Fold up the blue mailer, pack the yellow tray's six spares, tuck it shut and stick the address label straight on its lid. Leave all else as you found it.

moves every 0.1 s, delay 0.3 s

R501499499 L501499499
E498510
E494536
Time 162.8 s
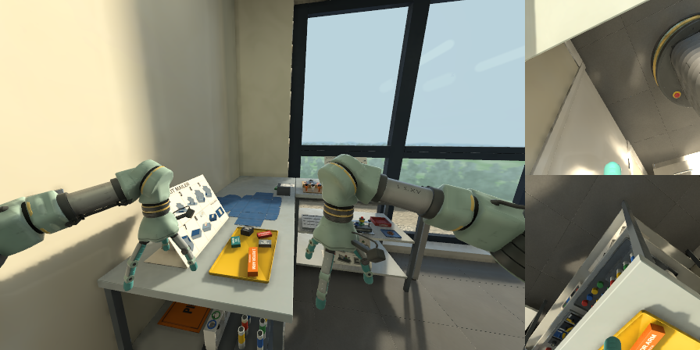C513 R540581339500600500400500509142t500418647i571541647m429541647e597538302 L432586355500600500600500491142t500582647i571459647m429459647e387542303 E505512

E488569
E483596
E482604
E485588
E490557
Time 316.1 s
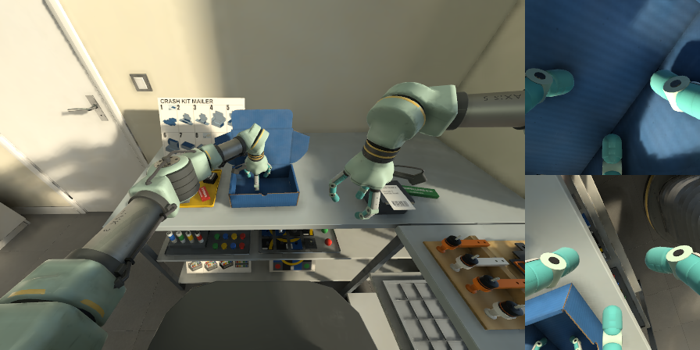C542 R557592324499600500420499440059t500462647i533519647m468519647e616519288 L493634391500598521413489548068t500542647i536479647m464479647e448571324 E500542

L499462492
L496445489t500497500i497502500m502502500
L488437483501502501500t500494499i493504499m507505499
L475441476502505504500t500497500i497502500m503502500
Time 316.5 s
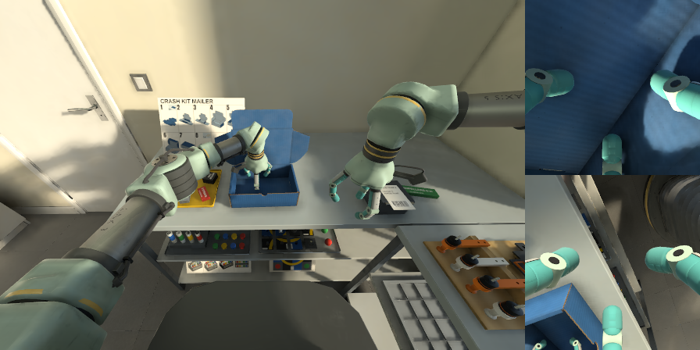C542 R557592324499600500420499440059t500462647i533519647m468519647e616519288 L493631390500598521413489548068t500542647i536479647m464479647e447570324 E500542

L457458466503510507500t500496499i495503499m505503499
L441475459505514510500t500490498i488507497m512507497
L430489454505517512500t500499500i499501500m502501500
L426493453505518513500t500493499i491505498m509505498
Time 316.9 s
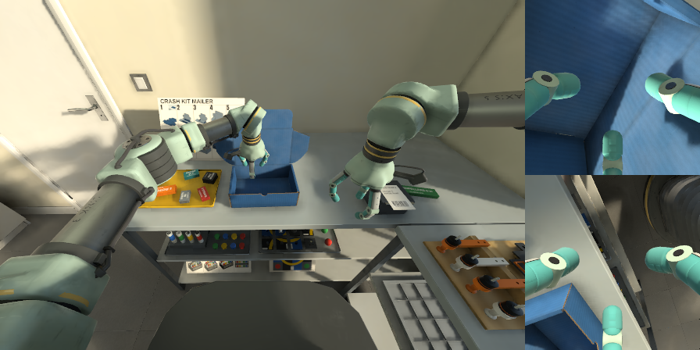C542 R557592324499600500420499440059t500462647i533519647m468519647e616519288 L488611385498597523415486551058t500537646i532482646m468482646e437558325 E500542

L426493452505518514500t500502502i504498502m496498502
L427494452504517514500t500501501i503498501
L427496454504517515500t500503501
L430500458503516515500
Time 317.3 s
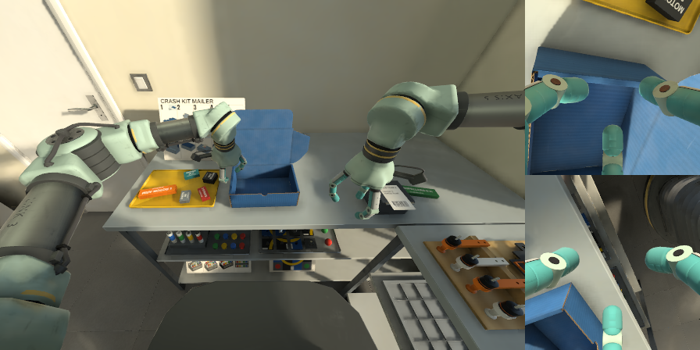C542 R557591324499600500420499440059t500462647i533519647m468519647e617519288 L465606370490595531429471565041t500531645i524486645m476486645e412551319 E500542

L442510470502514513500
L458518483501510510500
L477517494
L490509499500502503500
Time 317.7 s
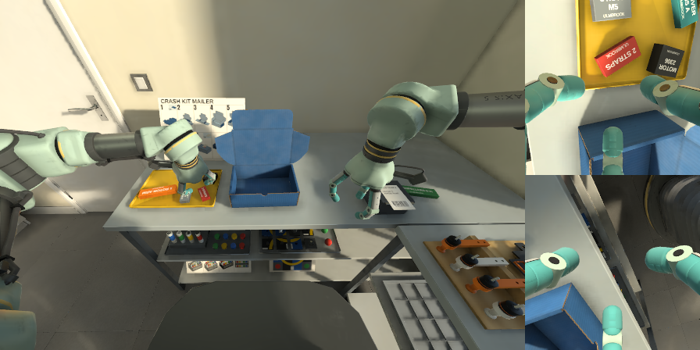C542 R557591324499600500420499440059t500462647i533519647m468519647e617519289 L440605355481590539449457575050t500533647i529483646m471484647e389546306 E500542

hold
L501499499
hold
R500499498 B501500500
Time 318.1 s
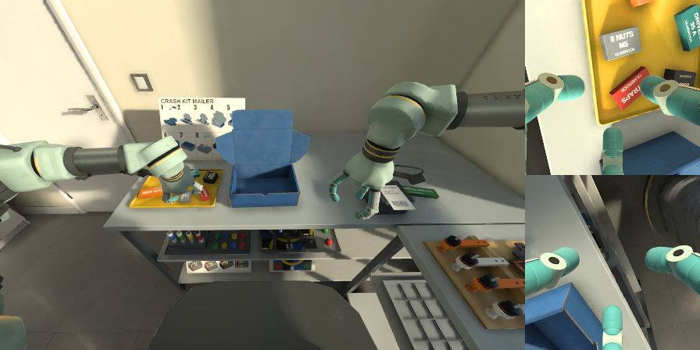C542 R557592325500600500420499440059t500462647i533519647m468519647e617519289 L432610353478588541458453578050t500533647i529483646m471484647e382548300 E500542

B507498500
B519494501
B532490502
B541487503
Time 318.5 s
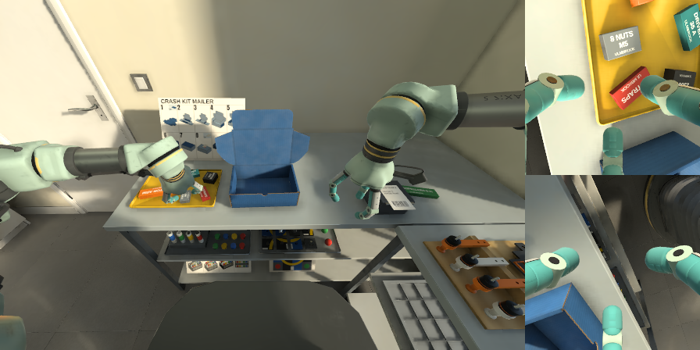C542 R557591325500600500420499440059t500462647i533519647m468519647e617519289 L432610353478588541458453578050t500533647i529483646m471484647e382548300 E500542

B543486502
B539487502
B530491502
B516495501
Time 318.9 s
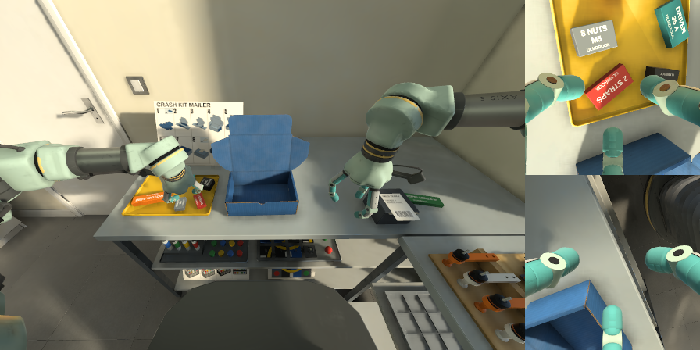C542 R558592326500600500420500440059t500462647i533519647m468519647e616520288 L432611354478588541458453578050t500533647i529483646m471484647e382549299 E500542

hold
hold
hold
hold
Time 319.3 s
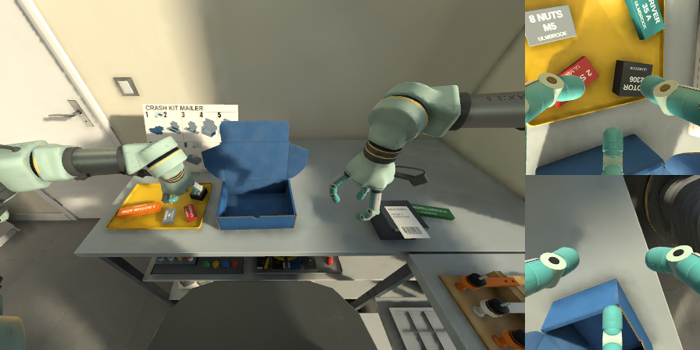C543 R557592323499600499420499440059t500462647i533519647m468519647e616519285 L432610351477589541458454578050t500533647i529483646m471484647e381548297 E500542

hold
hold
hold
hold
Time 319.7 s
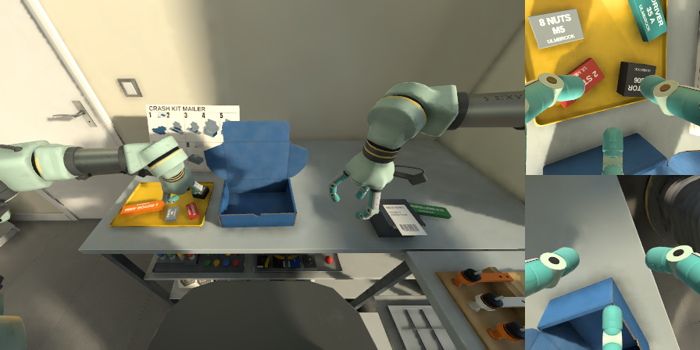C542 R558591325500600500420500440059t500462647i533519647m468519647e617520289 L432610354478588541458453578050t500533647i529483646m471484647e382548301 E500542

hold
hold
hold
hold
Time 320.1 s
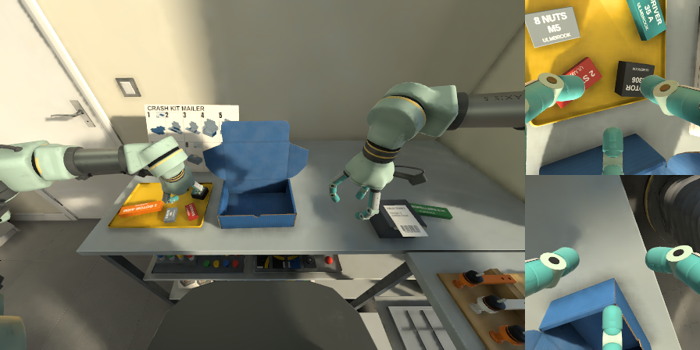C542 R557592324499600500420499440059t500462647i533519647m468519647e617519288 L432610353478588541458453578050t500533647i529483646m471484647e382548300 E500542

E512500
E538500
L500498498 E568500
E586500
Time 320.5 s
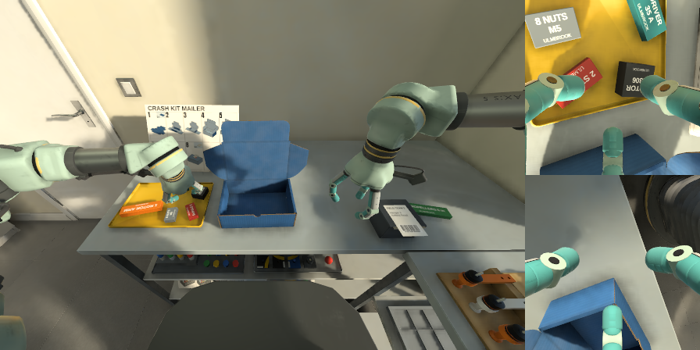C542 R558592324499600500420499440059t500462647i533519647m468519647e617520288 L432610353478588541458453578050t500533647i529483646m471484647e382548300 E500542

E581500
E555500
hold
hold
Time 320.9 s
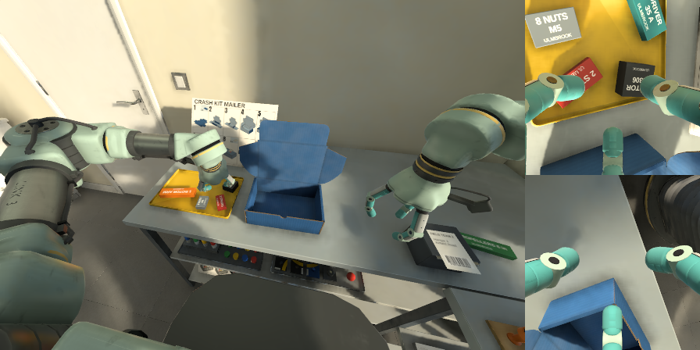C542 R579592307499600500408499461059t500462647i533519647m468519647e628519258 L464610366488588545478453586050t500533647i529483646m471484647e403548327 E514542

hold
hold
hold
hold
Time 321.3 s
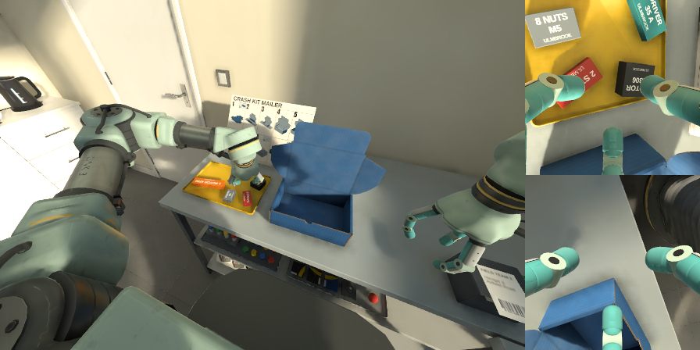C542 R589592295499600500403499475059t500462647i533519647m468519647e630520239 L484610369495588546490453588050t500533647i529483646m471484647e417548339 E522542

L499509499500498500500
L499520499500495500500
L498536499500491500500
L498545499501490500500
L498548499500491500500
L499543499
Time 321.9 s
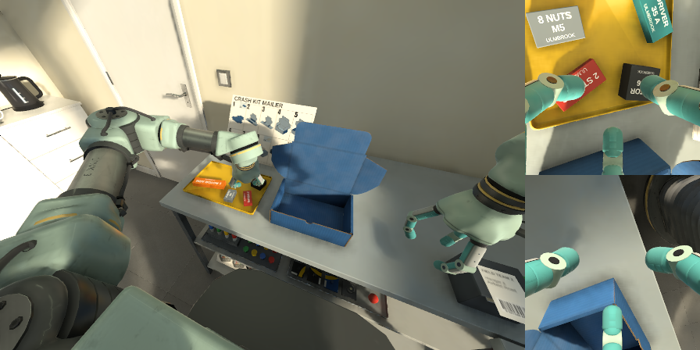C542 R589592295499600500403499475059t500462647i533519647m468519647e630519239 L484614369493589546488453588050t500533647i529483646m471484647e418550340 E522542

L499531499
L499522498
L499511498501500500500
hold
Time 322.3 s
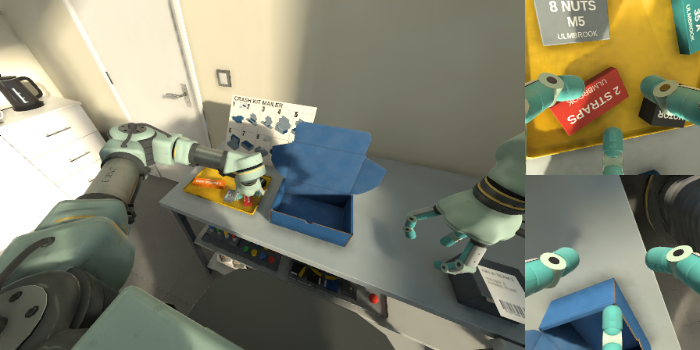C542 R589592295499600500403499475059t500462647i533519647m468519647e630519239 L483630369489589545479454586050t500533647i529483646m471484647e422559341 E522542

L500500499
Lt500496500i497502500m504502500
Lt500490500i491505500m505502500
Lt500495500m505502500
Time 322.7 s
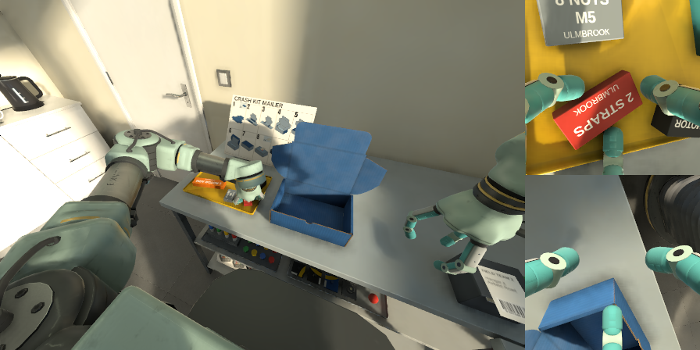C542 R589592295499600500403499475059t500462647i533519647m468519647e630520239 L483635369489588546479453586050t500533647i529483646m471484647e422563341 E522542

Lt500495500i496502500m505502500
Lt500499499m503501499
Lt500495498i494503497m507503497
Lt500492497i489506495m512506495
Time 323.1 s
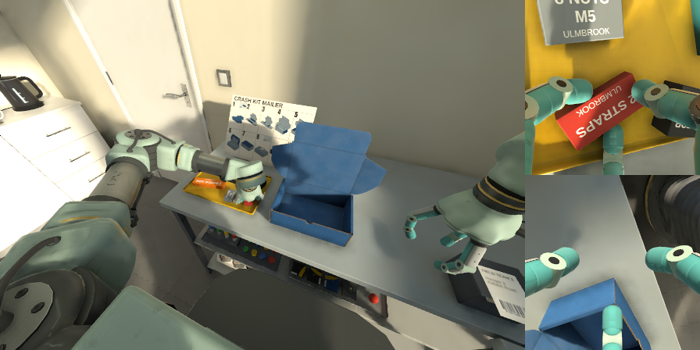C542 R589592295499600500403499475059t500462647i533519647m468519647e630520239 L483635369489588546479453586038t500526647i523487647m475486647e422563341 E522542

Lt500491497i486507494m514507494
hold
hold
hold
